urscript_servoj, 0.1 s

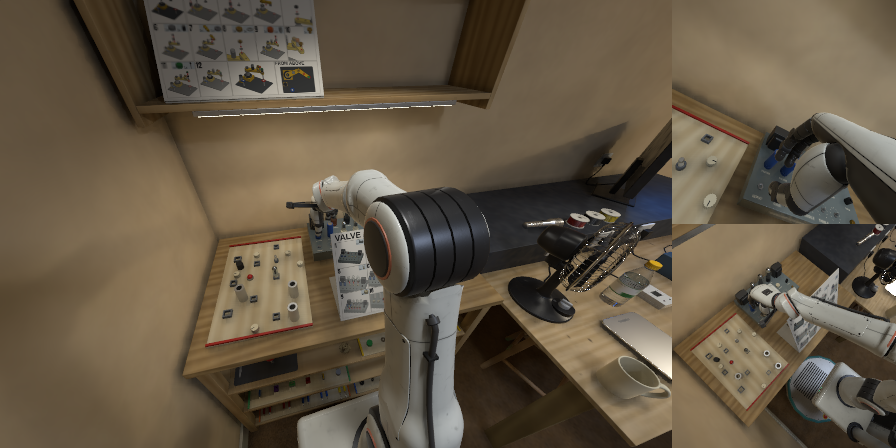R joints 0 12 105 -18 23 16, 720 13 995, 12 5 -99, 98 -18 11, 36, tips 21 38 176, 34 95 178, 9 95 178, -14 57 94, -30 55 84. Torso joints 465. Base. Camera 25 133 1545, 77 -21 -61, -27 -96 0
servoj([-0.0050, 0.2096, 1.8406, -0.3145, 0.3981, 0.2857])
rq_move(187)
set_thumb([0.021, 0.038, 0.176])
set_index([0.034, 0.095, 0.178])
set_middle([0.009, 0.095, 0.178])
set_ring([-0.014, 0.057, 0.094])
set_little([-0.030, 0.055, 0.084])
set_torso([0.465])
set_base([0.000, 0.000, 0.0000])

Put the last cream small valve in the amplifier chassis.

servoj([-0.0111, 0.1953, 1.8653, -0.0143, 0.3747, -0.0777])
rq_move(188)
